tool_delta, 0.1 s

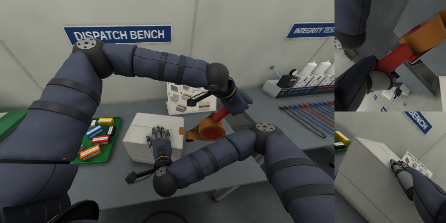R -44 489 272, -6 92 39, -13 -39 91, 30, tips 55 104 75, 28 144 96, 4 154 101, -17 145 96, -40 122 86. L 266 280 369, 48 42 77, -56 -53 63, 0, tips 36 -62 103, 20 -35 73, 5 -34 71, -9 -30 67, -21 -29 64. Base. Head 16 42. Camera 1413, 0 67 75, 100 0 0

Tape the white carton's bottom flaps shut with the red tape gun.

R501495509506500499486t501500500i499494507m504488512r499494507l500500499 L518517491501501500500t499497499i501490479m499489484r498490482l498489481 B500500500 E499500
